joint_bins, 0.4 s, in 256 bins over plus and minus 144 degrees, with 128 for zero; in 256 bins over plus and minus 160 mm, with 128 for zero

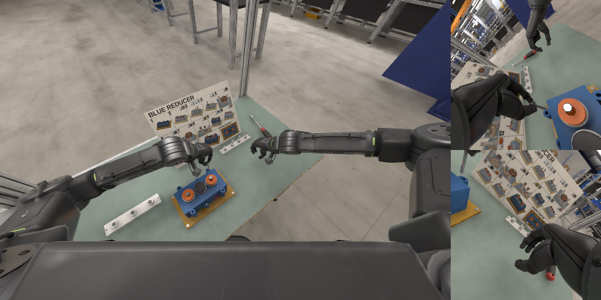R joints 82 50 -117 109 38 -32 54, 485 -144 981, 0 0 -100, 81 59 0, 22, tips 13 22 105, 20 57 105, 5 57 105, -8 34 56, -18 33 50. L joints 39 45 -64 125 34 -66 34, 424 77 1024, 1 0 -100, -79 62 -1, 0, tips 18 -29 105, 18 -47 106, 5 -38 52, -9 -36 47, -18 -35 43. Torso joints 892. Base. Head 0 56. Camera 124 0 1550, 56 0 -83, 0 -100 0

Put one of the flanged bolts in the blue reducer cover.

128 128 128 128 128 128 128 67 128 128 128 128 128 128 128 128 128 128 128 128 128 128 128 128 128 128 128 128 128 128 0 128 128 128 128 128 128 128 128 128 128 128 128 128 128 128 128 128 128 128 128 128
